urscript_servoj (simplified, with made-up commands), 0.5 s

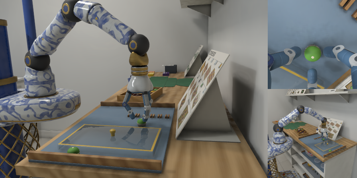R joints 22 48 1 75 -1 57 -24, 586 -208 48, 0 0 -100, 100 6 0, 43, tips 0 -29 147, 25 15 146, -26 15 147. Torso joints 505. Base. Camera 729 -1019 307, -20 96 -19, 98 19 -4
servoj([0.3829, 0.8295, 0.0110, 1.3174, -0.0116, 0.9888, -0.4256])
rq_move(178)
set_thumb([0.000, -0.029, 0.147])
set_index([0.025, 0.015, 0.146])
set_middle([-0.026, 0.015, 0.147])
set_torso([0.505])
set_base([0.000, 0.000, 0.0000])

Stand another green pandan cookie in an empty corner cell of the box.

servoj([0.3827, 0.8539, 0.0108, 1.3239, -0.0119, 0.9571, -0.4255])
rq_move(177)
set_thumb([0.000, -0.030, 0.146])
set_index([0.026, 0.015, 0.146])
set_middle([-0.026, 0.015, 0.146])
set_base([0.000, 0.000, 0.0001])
